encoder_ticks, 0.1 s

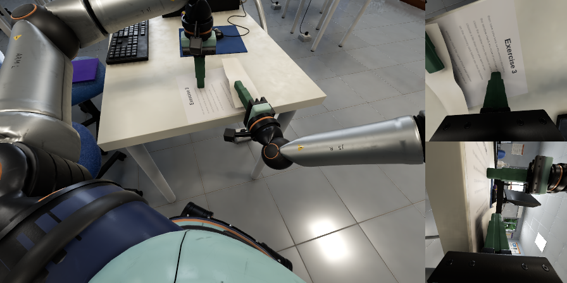R joints 104 -1 -129 105 -21 -63 -131, 484 167 771, 70 72 0, 2 -2 100, 0. L joints 100 52 -88 94 -84 100 -103, 462 279 753, 0 2 -100, -56 83 2, 0. Torso joints 75. Camera 102 35 1083, 49 27 -83, 49 -87 0
3227,2039,575,3242,1809,1330,558,0,3180,2641,1046,3122,1093,3183,879,0,75

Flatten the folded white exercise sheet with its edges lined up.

3213,2066,586,3236,1791,1355,543,0,3177,2640,1043,3123,1090,3180,879,0,75
